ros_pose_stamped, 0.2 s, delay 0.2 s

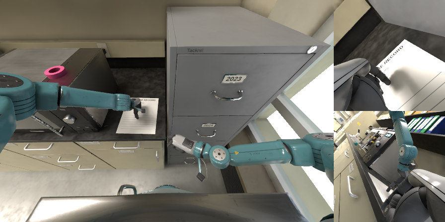R 329 -18 933, 30 48 -82, 44 69 57, 0, tips 21 44 81, 17 48 125, 6 43 75. L 547 165 914, 1 0 -100, -100 4 -1, 44, tips 15 -6 124, 16 -87 126, 6 -44 75. Camera 116 -1 1450, 63 -1 -78, -2 -100 0
right_pose: {position: {x: 0.3287, y: -0.0176, z: 0.9333}, orientation: {x: 0.265, y: 0.916, z: 0.288, w: 0.082}}
right_gripper: {position: 0.0000}
right_thumb: {thumb_x: 0.0212, thumb_y: 0.0444, thumb_z: 0.0807}
right_index: {index_x: 0.0171, index_y: 0.0484, index_z: 0.1247}
right_middle: {middle_x: 0.0061, middle_y: 0.0434, middle_z: 0.0746}
left_pose: {position: {x: 0.5466, y: 0.1652, z: 0.9141}, orientation: {x: -0.693, y: 0.721, z: -0.003, w: 0.002}}
left_gripper: {position: 0.0441}
left_thumb: {thumb_x: 0.0146, thumb_y: -0.0061, thumb_z: 0.1241}
left_index: {index_x: 0.0156, index_y: -0.0868, index_z: 0.1255}
left_middle: {middle_x: 0.0061, middle_y: -0.0436, middle_z: 0.0746}

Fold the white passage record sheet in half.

right_pose: {position: {x: 0.3290, y: -0.0175, z: 0.9332}, orientation: {x: 0.265, y: 0.916, z: 0.288, w: 0.082}}
right_thumb: {thumb_x: 0.0214, thumb_y: 0.0445, thumb_z: 0.0809}
right_index: {index_x: 0.0169, index_y: 0.0482, index_z: 0.1248}
right_middle: {middle_x: 0.0060, middle_y: 0.0438, middle_z: 0.0747}
left_pose: {position: {x: 0.5452, y: 0.1660, z: 0.9100}, orientation: {x: -0.693, y: 0.721, z: -0.003, w: 0.002}}
left_gripper: {position: 0.0250}
left_thumb: {thumb_x: 0.0146, thumb_y: -0.0192, thumb_z: 0.1241}
left_index: {index_x: 0.0146, index_y: -0.0748, index_z: 0.1255}
left_middle: {middle_x: 0.0069, middle_y: -0.0435, middle_z: 0.0744}
